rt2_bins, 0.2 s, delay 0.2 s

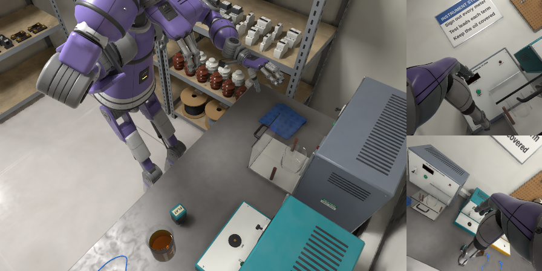R 341 -100 1364, 0 0 -100, 100 0 0, 96, tips 15 -12 123, 21 106 124, 4 106 125, -13 107 122. L 451 258 1054, 74 -14 -65, -65 10 -76, 96, tips 15 12 123, 21 -106 124, 4 -106 125, -13 -107 122. Camera 781 -561 1845, -38 48 -79, 79 62 0

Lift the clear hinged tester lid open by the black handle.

0 128 128 128 128 128 128 0 128 128 128 128 128 128 128 128 128 128 128 128 127 115 130 132 121 117 0 128 128 128 128 128 128 128 128 128 128 128 128
